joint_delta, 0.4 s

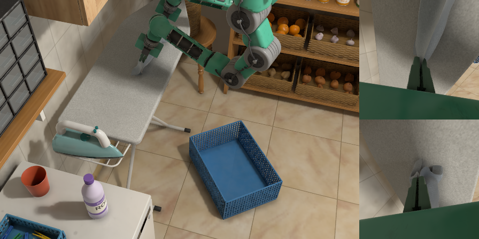R joints -14 -36 60 81 144 99 75, 459 -143 954, 39 0 -92, -92 1 -39, 2. L joints -17 -28 47 89 142 103 73, 461 127 953, 39 0 -92, -92 1 -39, 2. Torso joints 400. Base. Camera -123 1463 2218, 19 -63 -76, -96 -29 0

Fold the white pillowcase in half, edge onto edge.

R438355349690512163739498 L440313431634528144748503 B500500500
